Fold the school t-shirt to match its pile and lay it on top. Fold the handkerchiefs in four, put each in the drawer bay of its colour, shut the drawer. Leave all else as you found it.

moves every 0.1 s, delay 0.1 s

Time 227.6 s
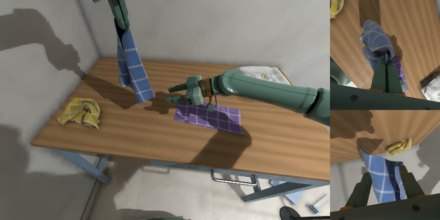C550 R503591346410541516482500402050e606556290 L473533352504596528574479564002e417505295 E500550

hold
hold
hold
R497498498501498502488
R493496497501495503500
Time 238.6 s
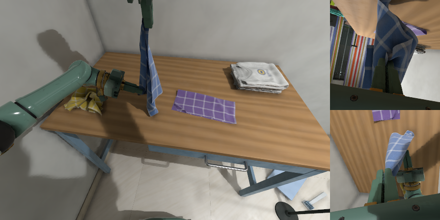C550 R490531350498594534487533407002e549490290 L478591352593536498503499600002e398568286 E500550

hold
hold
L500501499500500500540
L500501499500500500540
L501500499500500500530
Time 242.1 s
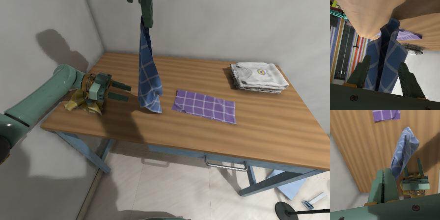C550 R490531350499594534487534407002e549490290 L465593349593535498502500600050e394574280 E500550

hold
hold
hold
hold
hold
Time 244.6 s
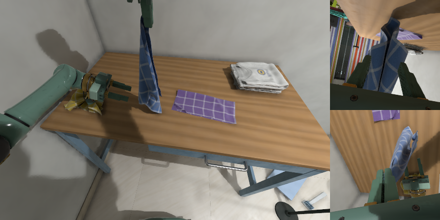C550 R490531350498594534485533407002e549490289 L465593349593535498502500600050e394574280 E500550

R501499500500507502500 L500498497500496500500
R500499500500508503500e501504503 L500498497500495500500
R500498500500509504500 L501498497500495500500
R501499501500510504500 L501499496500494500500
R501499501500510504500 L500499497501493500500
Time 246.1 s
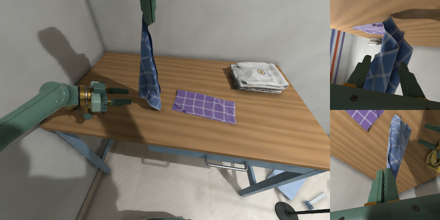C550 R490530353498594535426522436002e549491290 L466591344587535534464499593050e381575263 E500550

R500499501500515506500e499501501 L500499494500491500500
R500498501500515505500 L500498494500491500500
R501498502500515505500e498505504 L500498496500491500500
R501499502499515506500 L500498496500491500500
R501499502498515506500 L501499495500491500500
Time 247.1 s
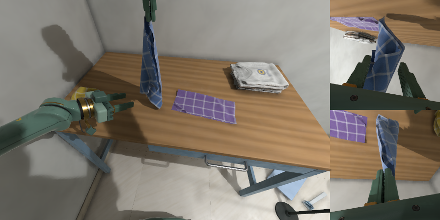C550 R491529355497594533401502485002e547494292 L466590339571535561435499576050e375570255 E500550

R500499501498513505500 L500498495500491500500
R500498502498514505500e497506502 L500498495501491500500
R500499502499513505500 L500498496501492500500
R500500502499512505500 L500499497500492500500
R500499501499512505500 L500499496500492500500
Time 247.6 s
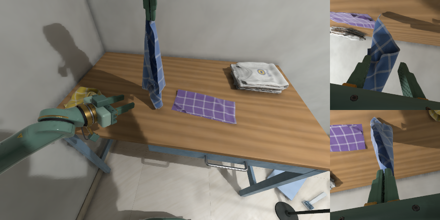C550 R491529356495595531401492510002e547495293 L466589337561535571424499565050e378579250 E500550

R500499500499511504500e500505503 L500499496500493500500
R501499500499510504500 L500498496500494500500
R501499501499509504500 L500499497500494500500
R501498501500508503500 L500499497500495500500
R500499501500507503500 L500499497501495500500
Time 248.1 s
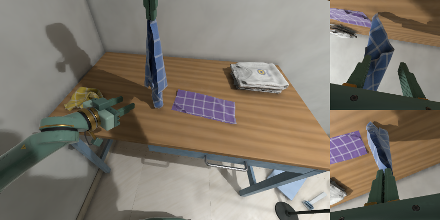C550 R491529356494595530405485528002e546497294 L466589335552535578417500556050e383587247 E500550

R500499501499506502500 L500499497501496500500
R500499500499505502500 L500499498500497500500
R500499499500503501500
L500499499
hold
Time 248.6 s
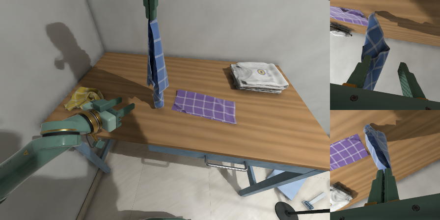C550 R491529357494595530409482537002e546496294 L466589334548534581414499551050e385590246 E500550

hold
hold
hold
L501500499
R501500500
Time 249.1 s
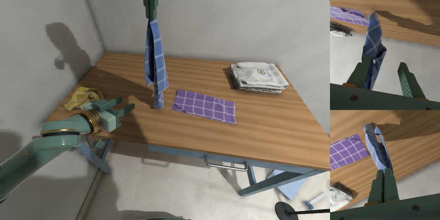C550 R491529357494595530409482537002e546496294 L466589334548534581414499551050e385590246 E500550

hold
hold
R500499499
hold
hold
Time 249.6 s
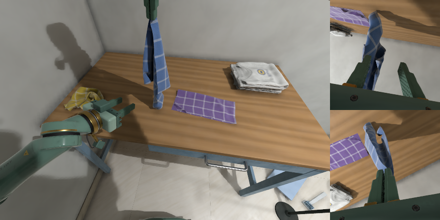C550 R491529357494595530409482537002e546496294 L466589334548534581414499551050e386590246 E500550

hold
hold
hold
hold
hold
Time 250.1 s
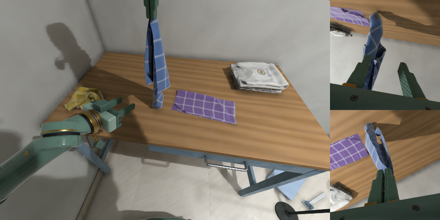C550 R491529357494595530409482537002e546496294 L466589334548534581414499551050e386590246 E500550

hold
hold
hold
hold
hold
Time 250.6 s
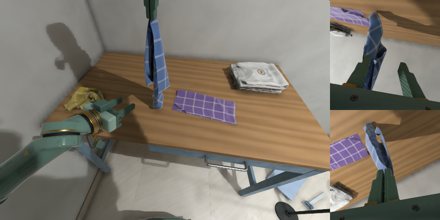C550 R491529357494595530409482537002e546496294 L466589334548534581414499551050e386590246 E500550

hold
hold
hold
hold
L502497504500502499480
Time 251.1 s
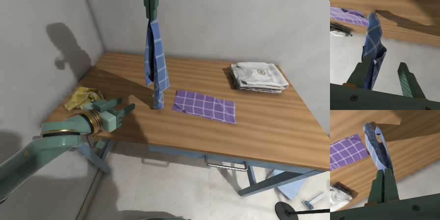C550 R491529357494595530409482537002e546496294 L466589334548534581414499551050e386590246 E500550

L505493509501504499500
L507490513502506499500
L509489516502508499500
L511490517501509499500
L512491518502509499500
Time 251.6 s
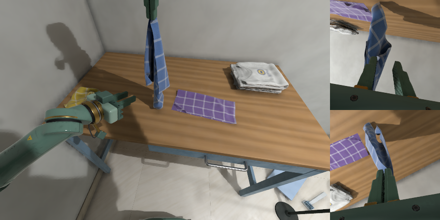C550 R491529357494595530409482537002e546496294 L469585340556532576420499559030e385587252 E500550

L514494517502509498500
L515496517502509498500
L516497517502508499500
L516498517501507499500
L518502516
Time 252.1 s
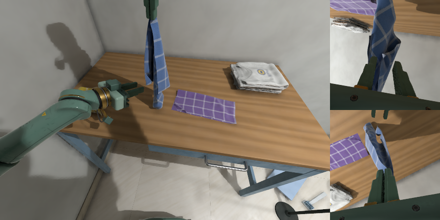C550 R491529357494595530409482537002e546496294 L477583350568528568430499571030e387582264 E500550

L518505515
L516506512
L512505509
L507503505
hold
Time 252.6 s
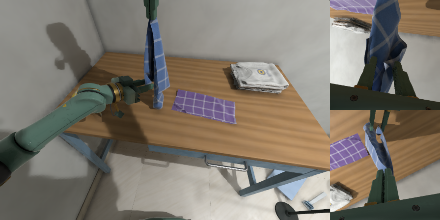C550 R491529357494595530409482537002e546496294 L485586357570528566431500573030e394583271 E500550

hold
hold
hold
hold
hold
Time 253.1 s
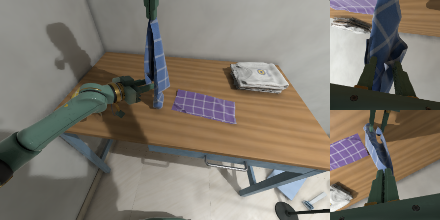C550 R491529357494595530409482537002e546496294 L485586357569528566431500572030e395583272 E500550

hold
hold
hold
hold
hold
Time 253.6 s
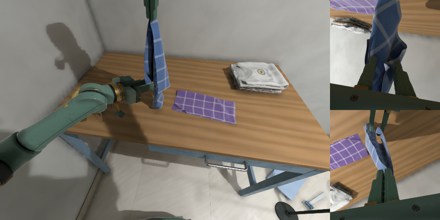C550 R491529357494595530409482537002e546496294 L485586357569528566431500572030e395584272 E500550

hold
L499500498500500500470
L498501498
L498500498
hold
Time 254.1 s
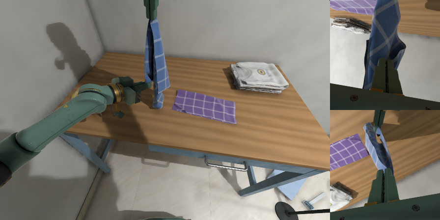C550 R491529357494595530409482537002e546496294 L485586357569528566431500572002e394584271 E500550

hold
hold
hold
hold
R500499498500498500500 L496499499500501502500
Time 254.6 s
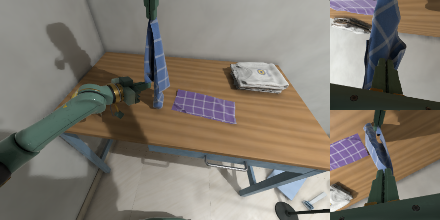C550 R491529357494595530409482537002e546496294 L484586357569528566431500572002e394583271 E500550

R501498497500495499500 L492497498500502504500
R501498496500493498500 L488496498499503505500
R501498495500491497500 L487495498499504507500
R502498494500489497500 L485494497499504508500
R503498494499488497500 L483493496498504509500
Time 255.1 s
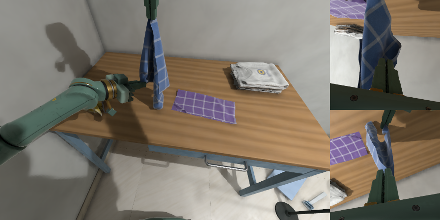C550 R492528355493595529404485525002e547496294 L479584356570535563435494576002e389577272 E500550

R503497493499487496500 L481492496498505510500
R502497492500486495500 L480490496498506511500
R503498492500485495500 L479489496498506512500
R503499492499484495500 L479488496498506513500
R503500492499483495500 L479487496497506513500
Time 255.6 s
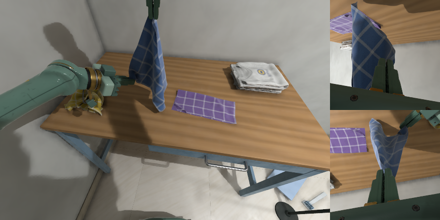C550 R493527352494596527400493500002e551496294 L469580354567550555444485582002e382564273 E500550

R502500492500483495500 L478487496497506513500
R503500491500483495500 L478487496498506513500
R504501491499483495500 L479487496498506513500
R504503492499483495500 L479486496498506513500
R503504492499483495500 L479486496498506514500
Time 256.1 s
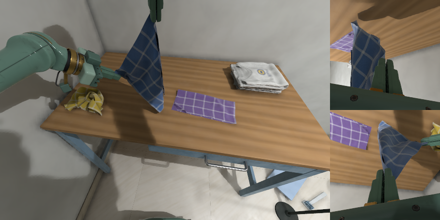C550 R495528348494597524405502469002e554497295 L457573352558567546458477588002e379553273 E500550

R503505492500483495500 L480485495497506514500
R503506491500483495500 L481485495497506514500
R503508492500483495500 L483486495498506513500
R504509492499482495500 L483487496498506513500
R503510492499483495500 L484487496497506513500
